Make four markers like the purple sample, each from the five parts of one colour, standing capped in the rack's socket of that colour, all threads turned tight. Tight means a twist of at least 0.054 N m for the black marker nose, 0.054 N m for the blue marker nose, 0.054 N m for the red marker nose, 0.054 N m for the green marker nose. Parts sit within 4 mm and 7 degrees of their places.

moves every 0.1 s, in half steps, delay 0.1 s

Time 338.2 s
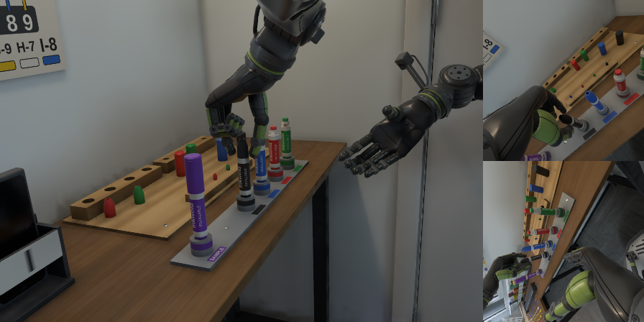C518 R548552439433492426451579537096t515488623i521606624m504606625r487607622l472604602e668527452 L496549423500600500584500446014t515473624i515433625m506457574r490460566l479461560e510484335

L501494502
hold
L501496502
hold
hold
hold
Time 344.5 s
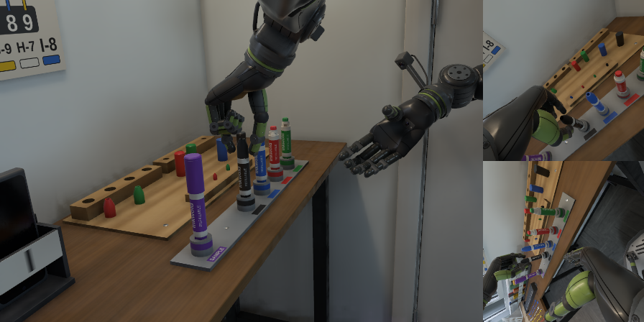C518 R548552439433492426451579537096t515488623i521606624m504606625r487607622l472604602e668527452 L495548423500600500584500446013t515473624i515433625m506456574r490460566l479461559e510483335

hold
L501498502500490500500
L501498502500474500500
L503498501500462500500
L503498501500458500500
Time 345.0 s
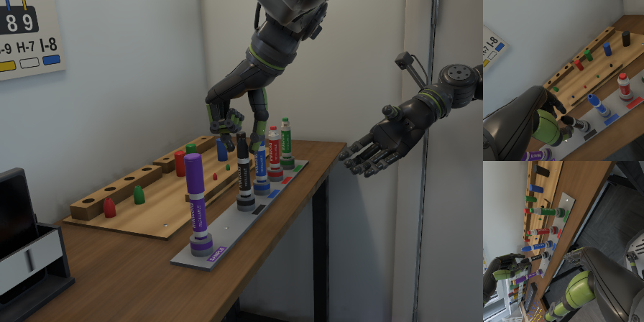C518 R548552439433492426451579537096t515488623i521606624m504606625r487607622l472604602e668527452 L495548423500600500591500458013t515473624i515433625m506456574r490460566l479461559e512490337

L501498502498456501500
L501500502498454501500
L502500504500460500500
L501500502500478500500
hold
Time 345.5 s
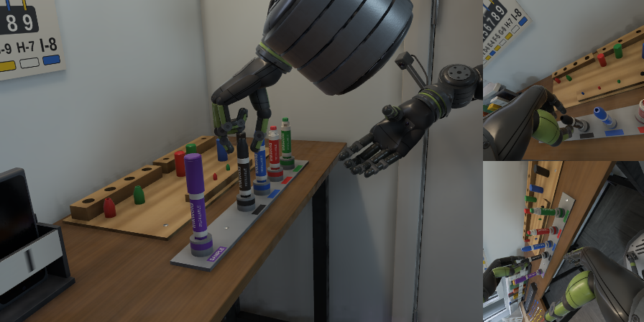C518 R548552439433492426451579537096t515488623i521606624m504606625r487607622l472604602e668527452 L496548423500600500600500493013t515473624i515433625m506456574r490460566l479461559e517503345

hold
hold
L501498502
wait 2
Lt500496500i500505500
hold
Lt500496500i501505500
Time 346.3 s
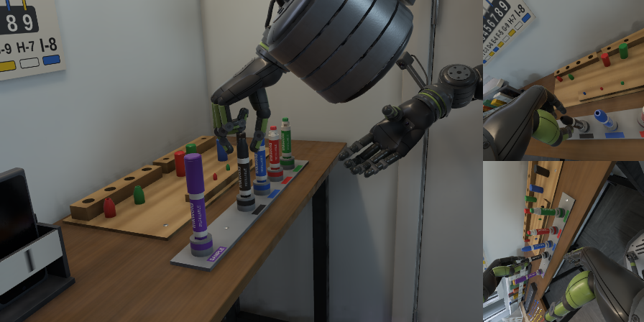C518 R548552439433492426451579537096t515488623i521606624m504606625r487607622l472604602e668527452 L495548423500600500600500496011t515471624i515435625m506456574r490460566l479461559e517504345

Lt500496500i501505500
Li501505500
Lt500498499i500503499
Lt500494498i500506497m500500499r500500498l500499499
Lt501490497i502510496m500500497r500500497l500500497
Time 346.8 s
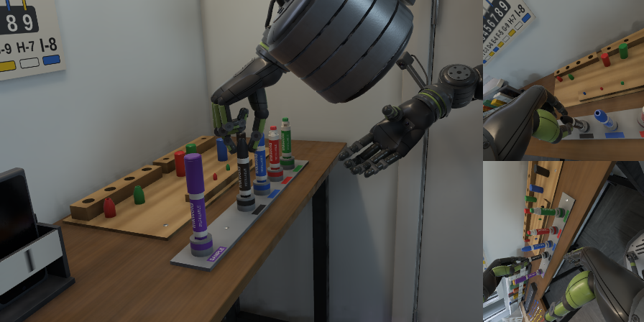C518 R548552439433492426451579537096t515488623i521606624m504606625r487607622l472604602e668527452 L495548423500600500600500496007t515469625i516439626m506456574r490460566l479461559e517504345

Lt501489497i502510497
Lt501489497i502510497m500500497r500500497l501500497
Lm500500497r500500497
Lt501489497i501511497m500500497l501499498
Lt501490497i501510497m500500497r500500497l500500498
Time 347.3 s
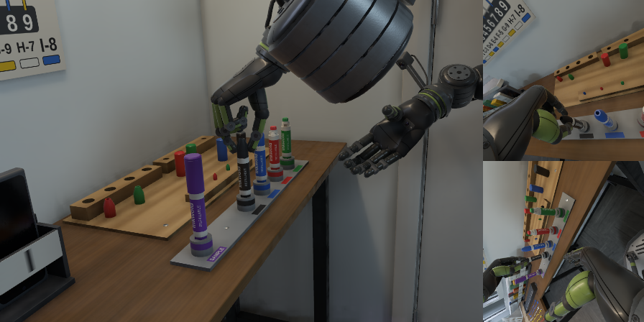C518 R548552439433492426451579537096t515488623i521606624m504606625r487607622l472604602e668527452 L495548423500600500600500496005t515468624i516440625m507456569r490460561l480461555e517504345

Lt500494498i500506498m500500497l500500498
Lt500495499i500504499m500500497r500499497l500499498
Ll500499499
hold
Lr499499500
hold
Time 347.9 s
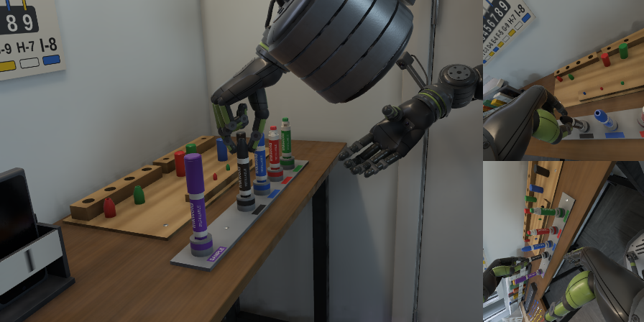C518 R548552439433492426451579537096t515488623i521606624m504606625r487607622l472604602e668527452 L495548423500600500600500496006t515468624i515439625m507456565r490458558l479460552e517504345

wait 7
L501498502498504501500
L501498502498516501500
L501498502500526500500
L502498499502530499500
L503498501500530500500
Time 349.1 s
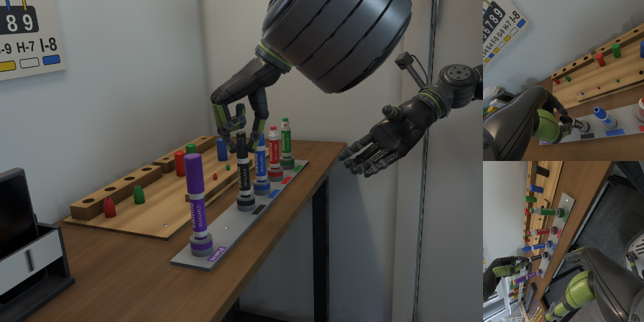C518 R548552439433492426451579537096t515488623i521606624m504606625r487607622l472604602e668527452 L495548423500600499599500485006t515468624i515439625m507456565r490458558l479460553e516501343

L503498501500530500500i501506498m500500501l500500501
L501498502500530500500
L501498502500530500500t498493498i501507498m500499500l500499500
L501498502500530500500m500499499r500499499l500499499
L501498502500530500500t497494498i501506498m500500498
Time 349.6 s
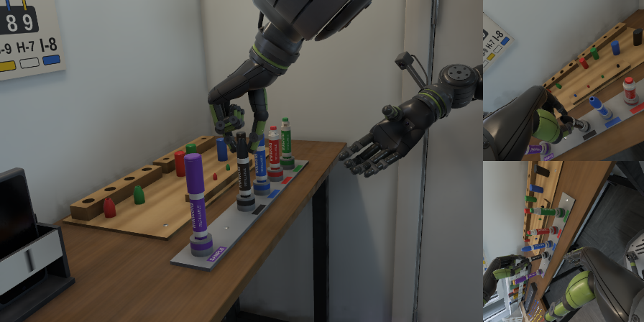C518 R548552439433492426451579537096t515488623i521606624m504606625r487607622l472604602e668527452 L495548423500600499590500457006t517468624i516440625m507456566r490458558l478459553e513490337

L501498502502530499500t497495498m500500499
L501498502502532499500t497494498i501507498
L500498500500532500500t498493498i501507498
L500498500500530500500t498492498i501508498m500500499r500500499l500500499
L500498500500530500500t499490497i502510497
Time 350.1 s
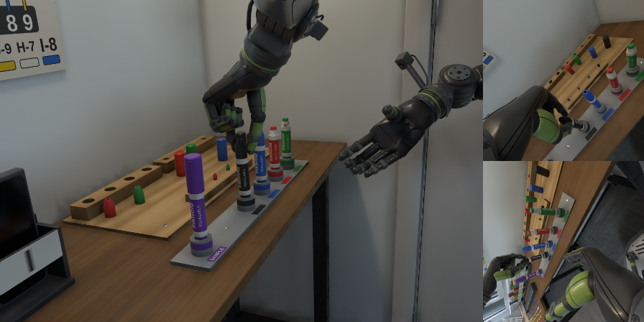C518 R548552439433492426451579537096t515488623i521606624m504606625r487607622l472604602e668527452 L496548423500600500574500433005t516468624i516440625m507455564r490457558l478459552e509478333

L500498500500526500500t499490497i502510497
L500498500500514500500t499490497r500499499
Li501511496
hold
hold
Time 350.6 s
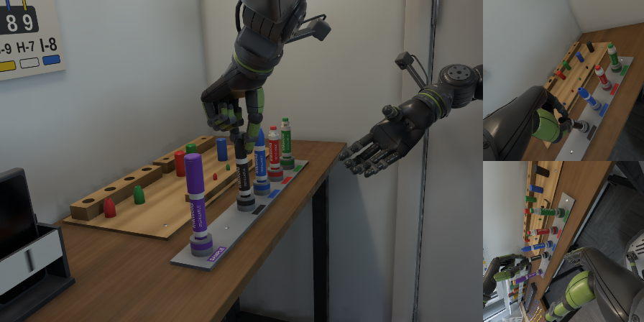C518 R548552439433492426451579537096t515488623i521606624m504606625r487607622l472604602e668527452 L496548424500600500561500421001t517465623i516442625m507455563r490457556l478459551e507471333

R500496500 L501498502500500500500t498494499i501507498
Lt500499500i501502500
R503498501 L500498500t500502500i500498500
Lt500504500i499496500
Lt499505500i499494500m500500501r500501501l500500501
Lt499507500i499493500m500500502r500502503
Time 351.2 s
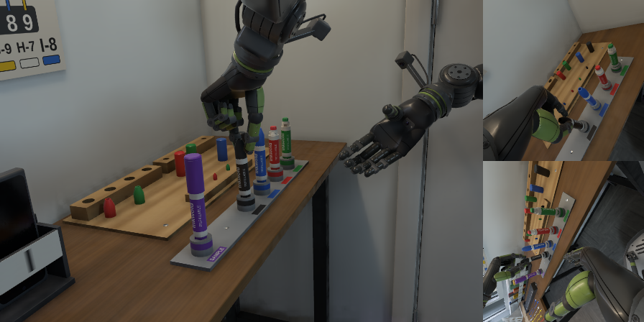C518 R549551439433492426451579537096t515488623i521606624m504606625r487607622l472604602e669527452 L496548423500600500561500420004t517467624i516440625m507455563r490457556l478459551e507471333

Lm500501507r500503505l501502505
Lt499503500m499501504r500502506l501501503
Lr500500504l501502505
Lm500501504r500499504l500501504
Lr500500502
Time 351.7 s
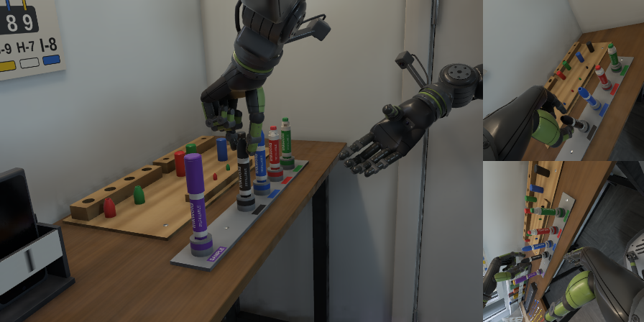C518 R549551439433492426451579537096t515488623i521606624m504606625r487607622l472604602e669527452 L496548423500600500561500421014t515474624i515433625m506457568r490459563l479461557e507471333

Lr500500502l500500502
Lm500500502
Lm499499502r500500501
hold
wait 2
L503498501500494500500
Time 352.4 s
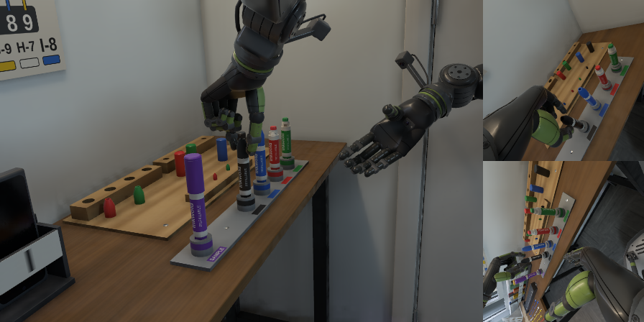C518 R549551439433492426451579537096t515488623i521606624m504606625r487607622l472604602e669527452 L496548423500600500561500421014t515474624i515433625m506457574r490459566l478461559e507471333

L503498501500480500500
L503498501500466500500
L502498499500458500500
L502498499498458501500
L501498502498460501500
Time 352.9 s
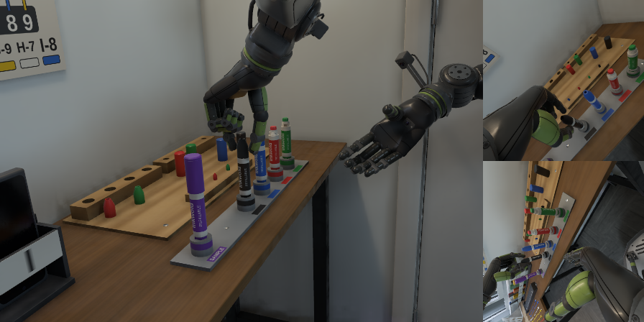C518 R549551439433492426451579537096t515488623i521606624m504606625r487607622l472604602e669527452 L496548423500600500580500439014t515474624i515433625m506457574r490459566l478461559e509479333

L501498502500458500500
L501498502500470500500
L503500501498486501500
hold
hold
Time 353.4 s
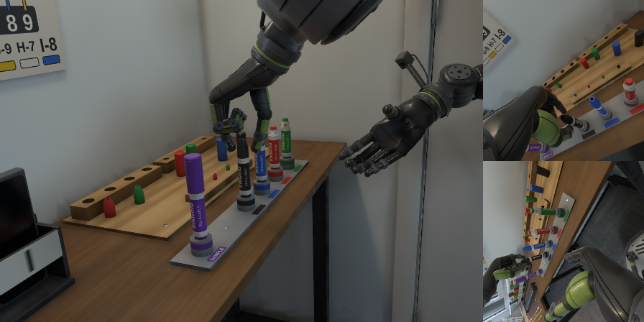C518 R549551439433492426451579537096t515488623i521606624m504606625r487607622l472604602e669527452 L496548423500600500593500462014t515474624i515433625m506457574r490459566l478461559e514492337

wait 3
Lt500497500i500504500
hold
Li500504500
Lt499497500i500504500
Li500504500
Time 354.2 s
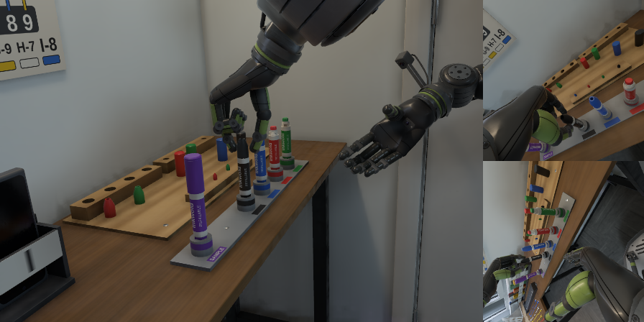C518 R549551439433492426451579537096t515488623i521606624m504606625r487607622l472604602e669527452 L496548423500600500592500462010t515471624i515436625m506457574r490459566l478461559e514492337

Lt500497500i501504500
Li500503500
Li500504499
Lt501493498i501508497m500500498r500500498l501500498
Lt501489497i502512496m500500497r500500497
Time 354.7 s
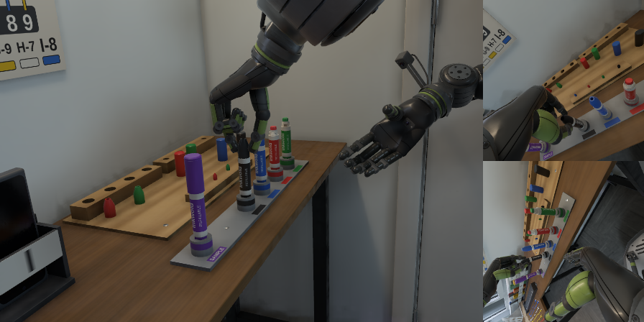C518 R549551439433492426451579537096t515488623i521606624m504606625r487607622l472604602e669527452 L496548423500600500592500462006t515469624i515439626m506457574r490459566l478461559e514492337

Li502511496l501499497
Lt501488497i502512496m500500497r500500497
Lm500500497r500500497l501500498
L501498502m500500497l500500498
Lm500500497r500500497l500500498
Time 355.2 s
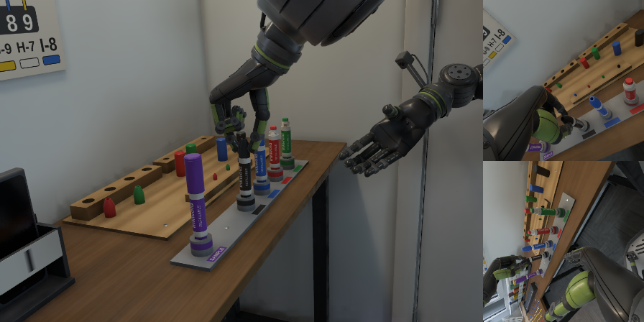C518 R549551439433492426451579537096t515488623i521606624m504606625r487607622l472604602e669527452 L496548423500600500592500462005t515469624i516441625m506456569r490459561l479460555e514492337

hold
Lm500500497r500499497l500499498
hold
Lm500500497r500499498l500499498
hold
hold
Lm500499498r499499499l500499499
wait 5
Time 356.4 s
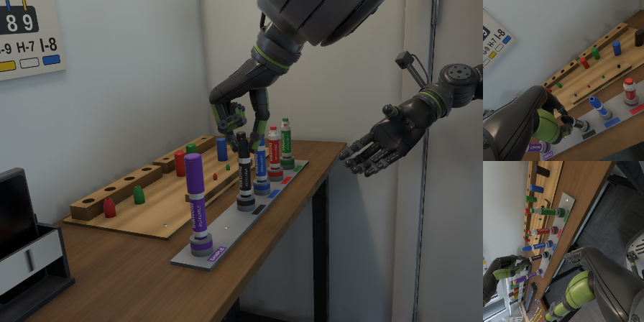C518 R549551439433492426451579537096t515488623i521606624m504606625r487607622l472604602e669527452 L496548423500600500592500462006t515468624i516441625m506455562r490458556l478458551e514492337

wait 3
L501498502500504500500
L501498502500506500500
L500498500500506500500
hold
L501498502500502500500
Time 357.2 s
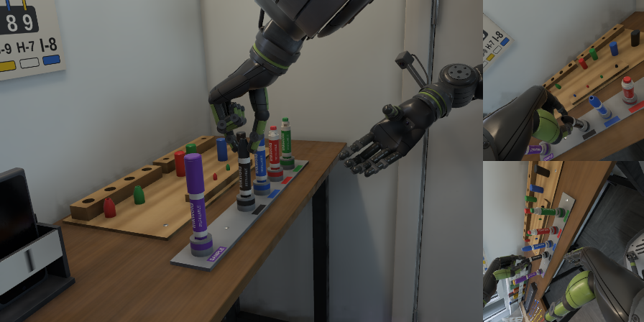C518 R549551439433492426451579537096t515488623i521606624m504606625r487607622l472604602e669527452 L496548423500600500591500458006t515468624i516441625m506455562r490458556l478458551e513490336

hold
hold
Lt501492498i501508498e507506497
Lt500498499i500502499
Lt500501500i500499500
Lt500504500i500497500
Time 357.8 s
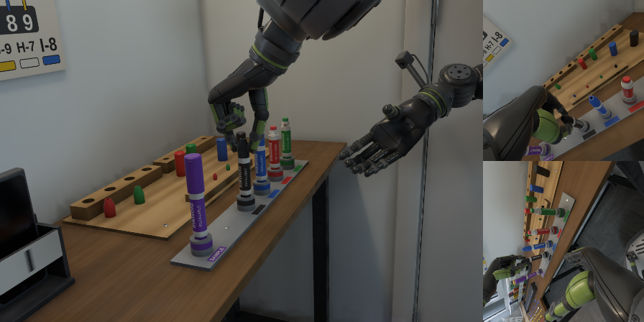C518 R549551439433492426451579537096t515488623i521606624m504606625r487607622l472604602e669527452 L496548423500600500591500458007t515469624i516440625m506455562r490458556l478458551e514491336

Lt500504500i500496500
hold
Li500497500m500500502r500502502l500501501
Lm500501507r500501504l501502505
Li499498500m500501505l500501504
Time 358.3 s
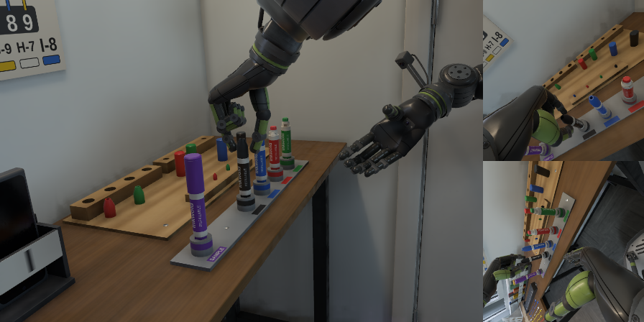C518 R549551439433492426451579537096t515488623i521606624m504606625r487607622l472604602e669527452 L496548423500600500591500458013t515473624i516435625m506455563r490458557l478458551e514491336

Lm500501507r500501506l501501506
Lm500500505l500501504
Lm500500505r500501505
Lr500500502
Lm500500502r500500502l501500501
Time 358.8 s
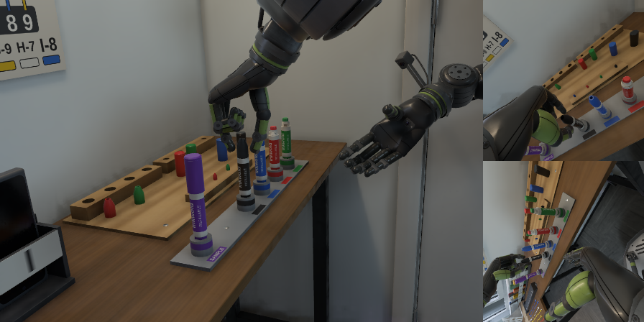C518 R549551439433492426451579537096t515488623i521606624m504606625r487607622l472604602e669527452 L496548423500600500591500458014t515473624i515433625m506457572r490460564l478461558e514491336

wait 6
L501500502
hold
hold
L503496501t500502500i500498500
L503488501t500503500
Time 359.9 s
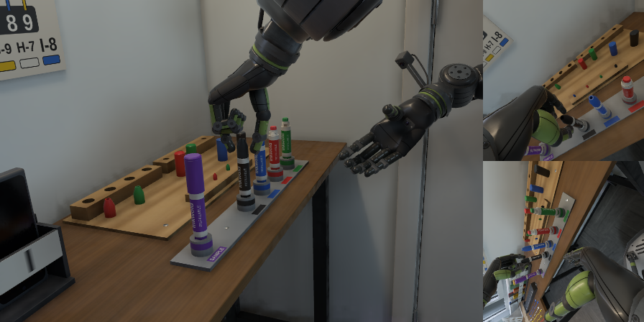C518 R549551439433492426451579537096t515488623i521606624m504606625r487607622l472604602e669527452 L496548423500600500591500458014t515473624i515433625m506457574r490460566l479461559e514491336

L501480502i500498500
L501472502
L501470502
L497470503500506500500
L492472506500514500500
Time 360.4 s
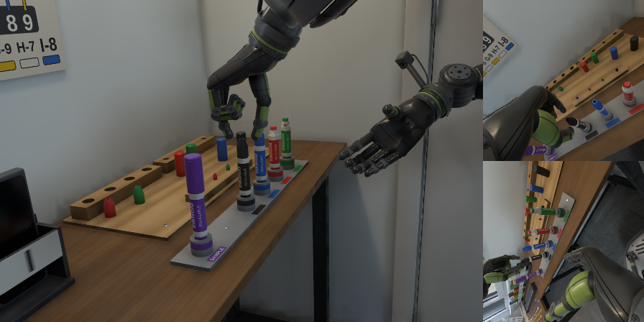C518 R549551439433492426451579537096t515488623i521606624m504606625r487607622l472604602e669527452 L496542423500600500590500457018t515476624i515431625m506457574r490460566l479461559e513489336

L480482509500518500500
L468492512500520500500
L460500513500522500500
L455502513500524500500
L454504514500526500500
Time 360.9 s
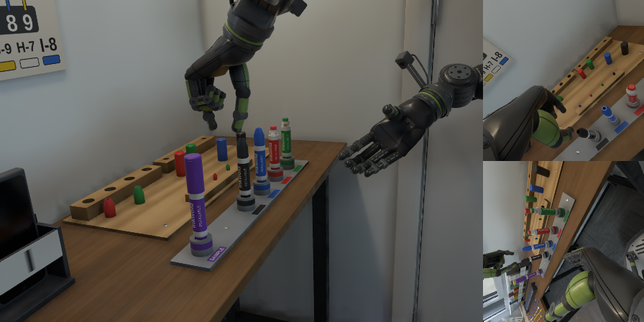C518 R549551439433492426451579537096t515488623i521606624m504606625r487607622l472604602e669527452 L487540426500600500579500439018t515476624i515431625m506457574r490460566l479461559e508479335

L452506514500526500500
L447508514501528502500
L445508515501528502500
L445506515500528500500
L444506518502530499500
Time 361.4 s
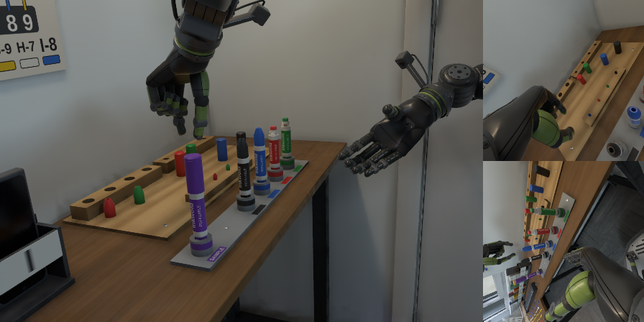C518 R549551439433492427451579537096t515488623i521606624m504606625r487607622l472604602e669527452 L473542429500600500563500422018t515476624i515431625m506457574r490460566l479461559e505477337

L444508516500530500500
L447510514501530502500
L452518514501530502500
L455528513501530502500
L464536511500530500500
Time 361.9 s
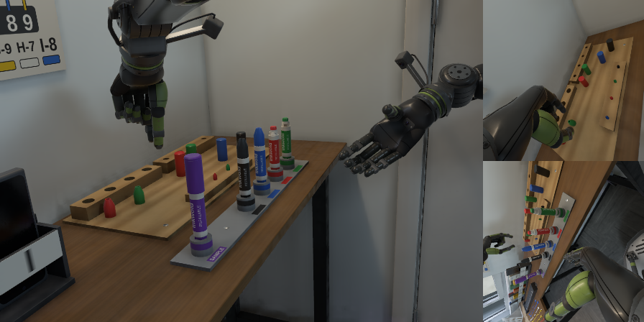C518 R548551439433493427451579537096t515488623i521606624m504606625r487607622l472604602e669527452 L458546433500600500539500408018t515476624i515431625m506457574r490460566l479461559e502481344

L469540509500528500500
L475540509501526502500
L480540509501526502500
L485536506499524503500
L490532502499520503500
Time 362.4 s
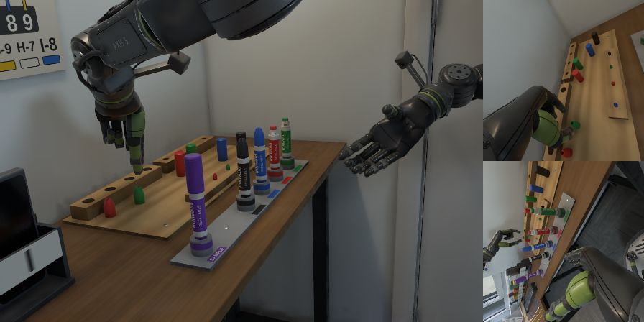C518 R548551439433493427451579537096t515488623i521606624m504606625r487607622l472604602e669527452 L450558436500600501512501401018t515476624i515431625m506457574r490460566l479461559e500493358

L496530500500518500500
L500526500500516500500
L502516499
hold
hold
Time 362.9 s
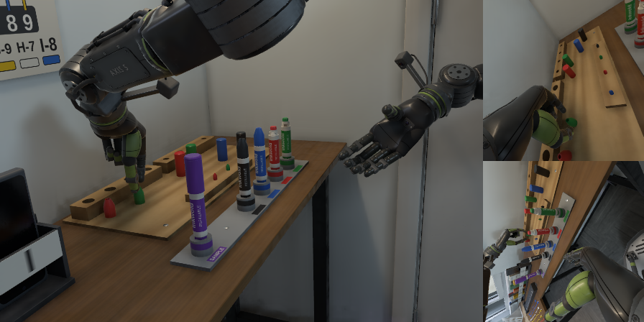C518 R548551439433492426451579537096t515488623i521606624m504606625r487607622l472604602e669527452 L449564436500600501501501400018t515476624i515431625m506457574r490460566l479461559e500496364

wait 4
L502496499
hold
hold
hold
L502504499
L502510499
L503512501
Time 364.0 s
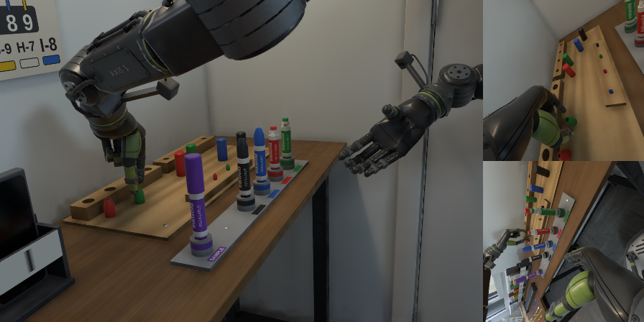C518 R548551439433492426451579537096t515488623i521606624m504606625r487607622l472604602e669527452 L449565436500600500501500400018t515476624i515431625m506457574r490460566l479461559e500496364

L503514501501502502500
L503516501
L503516501498500501500
L500512500
L500508500
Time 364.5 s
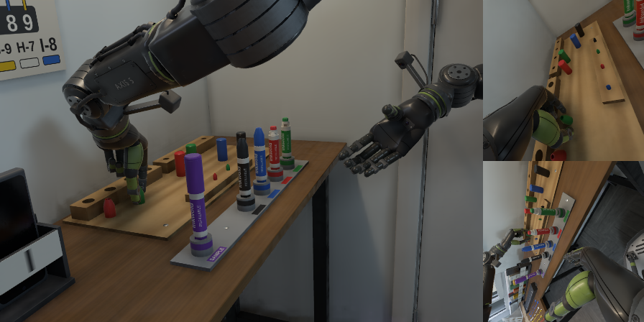C518 R548551439433492426451579537096t515488623i521606624m504606625r487607622l472604602e669527452 L449570436500600500501500400018t515476624i515431625m506457574r490460566l479461559e501498366

L501504502
hold
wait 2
Lt500495500i500505500
hold
L501498502i500505500
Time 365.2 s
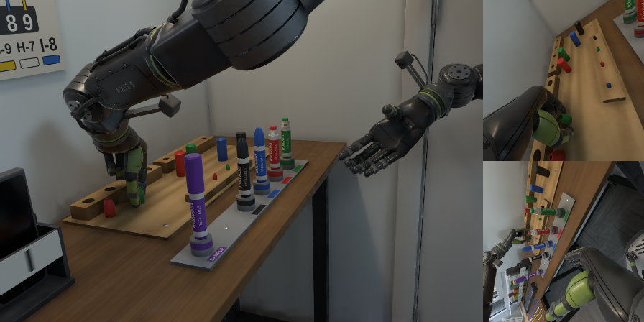C518 R548551439433492426451579537096t515488623i521606624m504606625r487607622l472604602e669527452 L449571436500600500501500400016t515475624i515431625m506457574r490460566l479461559e501499367

Lt500496500i500505500
Li500505500
Lt500497500i500505500
Lt500497500i501506500
Lt500497499i500504498
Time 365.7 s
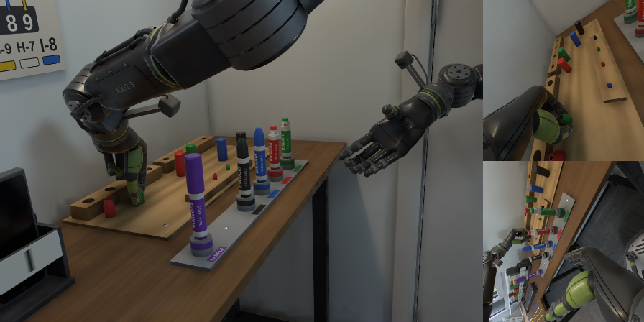C518 R548551439433492426451579537096t515488623i521606624m504606625r487607622l472604602e669527452 L449571436500600500501500400007t515470624i515438626m506457574r490460566l479461559e501499367

Lt501493498i501508497m500500498r500500498l500500498
Lt501490497i501509496m500500497r500500497
Lm500500497l500500497
Lm500500497r500500497
Li501508498m500500497r500500497l501499498
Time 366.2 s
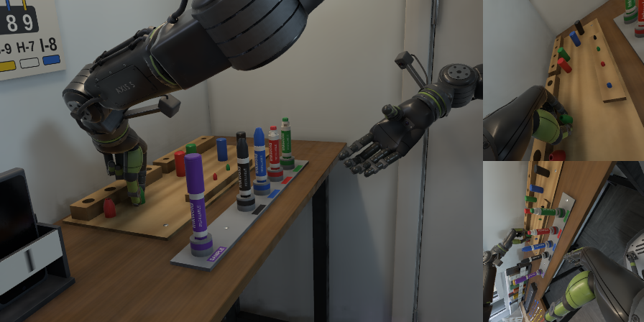C518 R548551439433492426451579537096t515488623i521606624m504606625r487607622l472604602e669527452 L449571436500600500501500400006t515469624i516441625m506456571r490460563l479461556e501499367

Lm500500497l501499498
Lm500500497r500500497l500499498
hold
Lm500500497r500499497l500500498
hold
Lm500500497r500499498l500499498
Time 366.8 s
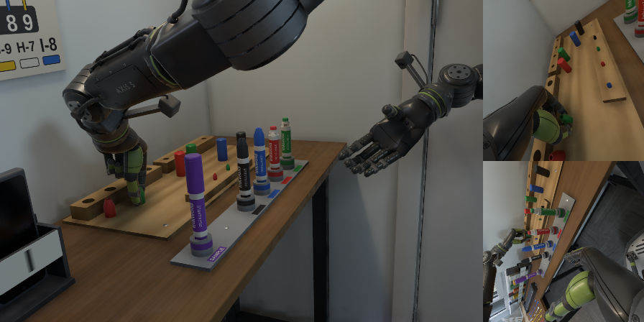C518 R548551439433492426451579537096t515488623i521606624m504606625r487607622l472604602e669527452 L449571436500600500501500400006t515469624i516440625m507456566r490460559l479460553e501499367

hold
hold
Lm500499499r500499499l500499499
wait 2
L502490499r500498499
L504480498
L504472498
L503468501
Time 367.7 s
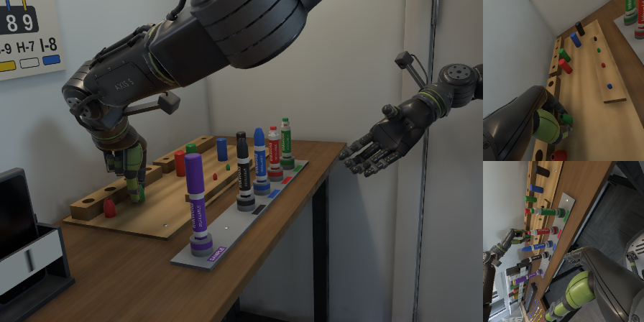C518 R548551439433492426451579537096t515488623i521606624m504606625r487607622l472604602e669527452 L449569436500600500501500400006t515469624i516440625m507455563r490457556l478458551e501497365

L503466501500496500500
L503464501500492500500
L503460501500488500500
L506456504502486499500
L514458507500486500500
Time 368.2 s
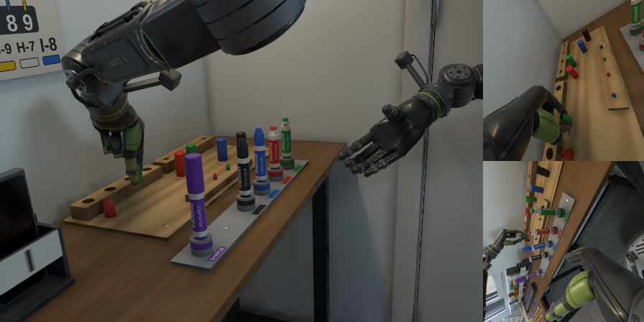C518 R548551439433492426451579537096t515488623i521606624m504606625r487607622l472604602e669527452 L449560436500600500506500400006t515469624i516440625m507455563r490457556l478458551e500494361

L523460512500486500500
L534468518500484500500
L547476523500482500500e500482476
L555482526500482500500
L556482528502480499500
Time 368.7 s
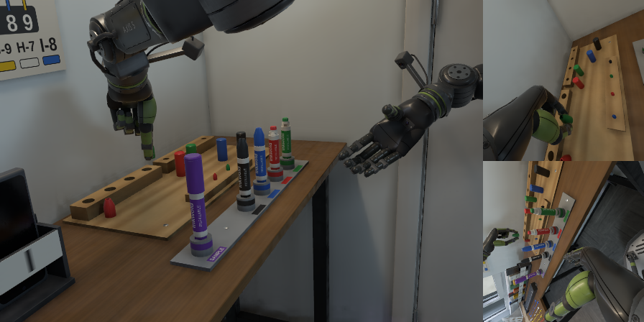C518 R548551439433492426451579537096t515488623i521606624m504606625r487607622l472604602e669527452 L456552440499600500521500402006t515469624i516440625m507455563r490457556l478458551e500489354

L558484527502480499500
L558486529500480500500
L559486531499478498500
L559484531499478498500
L558482529500478500500
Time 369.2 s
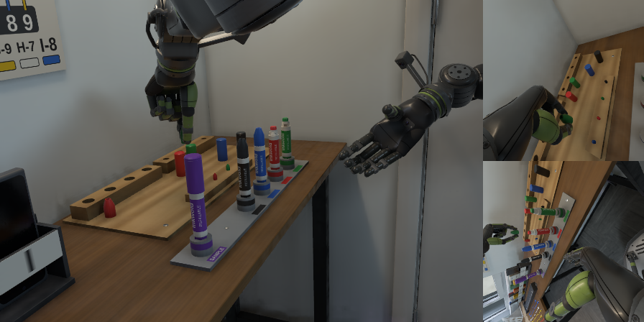C518 R548551439433492426451579537096t515488623i521606624m504606625r487607622l472604602e669527452 L472548447500600500539500408006t515469624i516440625m507455563r490457556l478458551e502491353

L558482529500478500500
L559482531500478500500
L560482533500478500500
L559482531500480500500
L559482531500480500500
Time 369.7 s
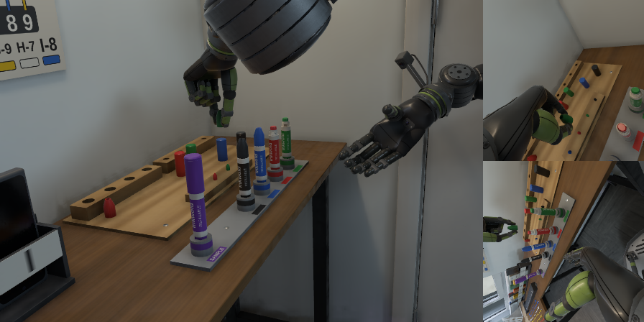C518 R548551439433492426451579537096t515488623i521606624m504606625r487607622l472604602e669527452 L488543456500600501558501418006t515469624i516440625m507455563r490457556l478458551e505500359

L557486530498480501500
L557488530498480501500
L556492528500482500500t501492498i501507498
L552494525500482500500t501494499i501506498
L550496524500484500500t501497499i500503499m500500501r500501501l501501501
